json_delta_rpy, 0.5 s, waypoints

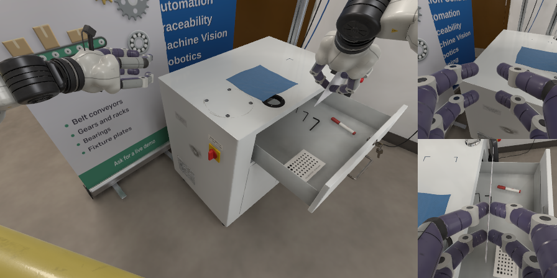R 928 -204 1006, 61 -18 -77, -42 -90 -12, 0, tips 29 -7 234, 29 15 234, -29 11 234, -29 -12 234. L 759 450 1045, 93 -20 -31, -21 -98 0, 32, tips 29 29 235, 29 -28 235, -29 -28 235, -29 29 235. Camera 149 23 1401, 67 20 -71, 29 -96 0

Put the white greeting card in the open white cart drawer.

{"right": {"position": {"x": -7.2, "y": -93.5, "z": -35.6}, "rotation": {"roll": -6.7, "pitch": 1.4, "yaw": -9.0}, "thumb": {"thumb_x": 0.0, "thumb_y": 5.2, "thumb_z": -2.2}, "index": {"index_x": 0.0, "index_y": -9.8, "index_z": -4.0}, "middle": {"middle_x": 0.0, "middle_y": -8.3, "middle_z": -3.3}, "ring": {"ring_x": 0.0, "ring_y": 8.8, "ring_z": -3.5}}, "left": {"position": {"x": 0.3, "y": 0.4, "z": 0.3}, "rotation": {"roll": 0.1, "pitch": 0.0, "yaw": 0.1}, "thumb": {"thumb_x": 0.0, "thumb_y": -0.5, "thumb_z": 0.5}, "index": {"index_x": 0.0, "index_y": -0.3, "index_z": 0.1}, "middle": {"middle_x": 0.0, "middle_y": -0.3, "middle_z": 0.1}, "ring": {"ring_x": 0.0, "ring_y": 0.6, "ring_z": 0.2}}}
